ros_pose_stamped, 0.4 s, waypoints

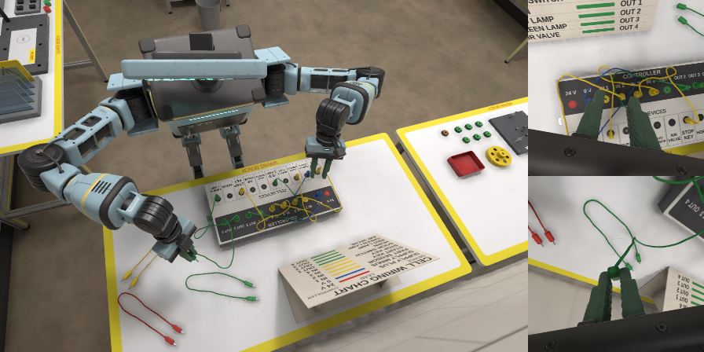R 589 -177 224, 32 20 -93, -68 73 -8, 12. L 474 266 282, 40 -15 -90, -35 -94 0, 28. Base. Camera 802 -81 1056, -42 20 -88, 31 95 7
right_pose: {position: {x: 0.5891, y: -0.1771, z: 0.2236}, orientation: {x: -0.367, y: 0.910, z: 0.031, w: 0.190}}
right_gripper: {position: 0.0118}
left_pose: {position: {x: 0.4737, y: 0.2659, z: 0.2824}, orientation: {x: 0.961, y: -0.171, z: 0.216, w: 0.039}}
left_gripper: {position: 0.0278}
base: {forward: 0.0000, left: 0.0000, turn_left: 0.000}

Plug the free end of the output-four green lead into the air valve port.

right_pose: {position: {x: 0.5571, y: -0.1757, z: 0.2301}, orientation: {x: -0.570, y: 0.812, z: 0.001, w: 0.123}}
right_gripper: {position: 0.0000}
left_pose: {position: {x: 0.4736, y: 0.2660, z: 0.2821}, orientation: {x: 0.961, y: -0.171, z: 0.216, w: 0.039}}
